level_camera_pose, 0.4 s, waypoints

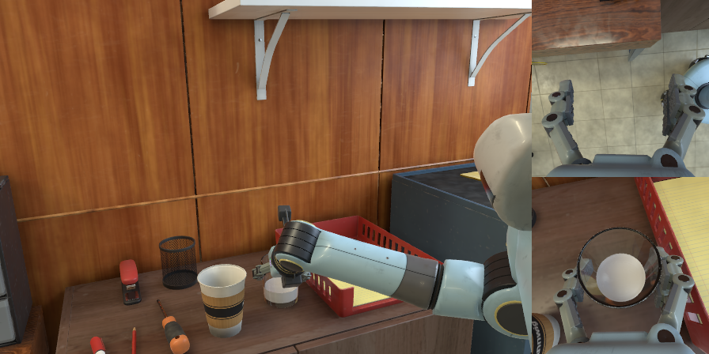R 15 434 844, -13 61 78, 99 0 16, 77. L -379 347 190, -14 90 41, 97 4 24, 104. Camera 489, -1 25 97, 100 3 0
R504608461487561578599500516077 L405587298486590541597504524104

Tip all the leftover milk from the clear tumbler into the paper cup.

R504607461487561578599500517055
